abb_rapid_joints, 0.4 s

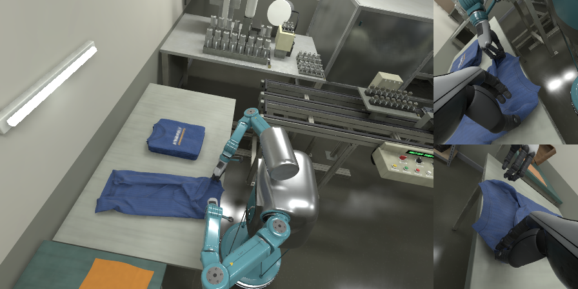R joints 73 70 -85 143 56 -49 18, 348 -157 29, 0 0 -100, 49 87 0, 0, tips 15 38 125, 21 51 126, 3 47 124. L joints 104 52 -106 138 73 -43 11, 348 84 70, 0 0 -100, -19 98 0, 35, tips 15 -22 124, 21 -72 125, 4 -72 125. Torso joints 224. Base. Camera 378 682 1219, 1 -69 -73, -98 -15 13
T_ROB_R: MoveAbsJ [73.0,69.9,-85.4,143.1,55.6,-48.5,17.6], vmax, fine, tool0;
T_ROB_R: g_MoveTo 0.0;
T_ROB_R: Set_thumb [14.8,38.0,124.8];
T_ROB_R: Set_index [21.4,50.9,125.8];
T_ROB_R: Set_middle [2.6,47.0,124.3];
T_ROB_L: MoveAbsJ [103.7,51.7,-106.3,137.8,73.3,-42.7,11.3], vmax, fine, tool0;
T_ROB_L: g_MoveTo 35.0;
T_ROB_L: Set_thumb [15.0,-21.8,124.0];
T_ROB_L: Set_index [21.3,-71.5,125.2];
T_ROB_L: Set_middle [4.2,-72.0,125.1];
Set_torso [224.4];
Set_base [0.0,0.0,0.0];

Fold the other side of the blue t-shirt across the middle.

T_ROB_R: g_MoveTo 0.2;
T_ROB_R: Set_thumb [18.8,68.2,110.4];
T_ROB_R: Set_index [18.8,30.2,115.8];
T_ROB_R: Set_middle [4.7,39.8,120.1];
T_ROB_L: MoveAbsJ [102.5,50.5,-107.1,137.1,73.0,-41.9,8.8], vmax, fine, tool0;
T_ROB_L: g_MoveTo 35.4;
T_ROB_L: Set_thumb [15.2,-21.5,124.0];
T_ROB_L: Set_index [21.3,-71.6,125.2];
T_ROB_L: Set_middle [4.3,-72.4,125.0];
